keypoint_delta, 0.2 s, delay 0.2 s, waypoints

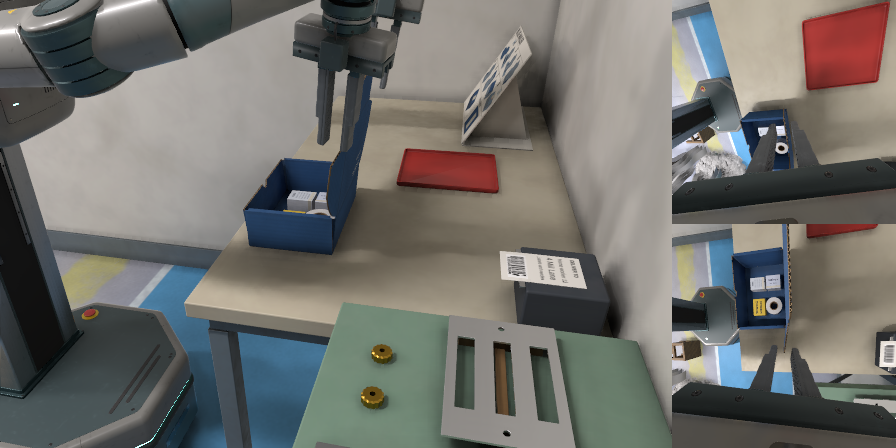R -4 294 770, -9 98 16, 91 15 -38, 26. L 73 294 1087, -17 98 -10, 97 15 -20, 27. Base. Camera 1313, 0 50 87, 100 1 0

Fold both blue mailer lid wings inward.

R497536505506502497493499502 L495534496490499502508501499 B500500500
